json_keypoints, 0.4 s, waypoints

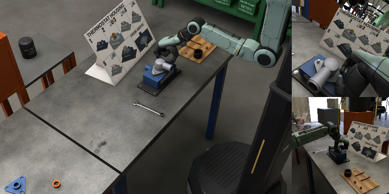R 473 189 85, -5 17 -98, 94 34 1, 6, tips 22 39 128, 24 74 130, 8 52 89, -13 48 79. Camera -530 1148 1276, 53 -44 -72, -65 -76 -1
{"arm": {"points": [479.4, 168.9, 202.8, 460.9, 184.6, 84.5, 484.9, 193.3, 84.7], "thumb": [22.0, 38.8, 128.1], "index": [23.7, 74.4, 130.4], "middle": [8.0, 52.4, 88.7], "ring": [-13.2, 48.5, 79.4]}}

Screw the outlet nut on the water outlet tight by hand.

{"arm": {"points": [473.0, 172.7, 204.4, 461.6, 170.3, 84.3, 486.6, 175.7, 84.5], "thumb": [22.1, 38.2, 128.1], "index": [23.6, 73.3, 130.3], "middle": [7.9, 52.5, 89.0], "ring": [-13.2, 48.4, 79.1]}}
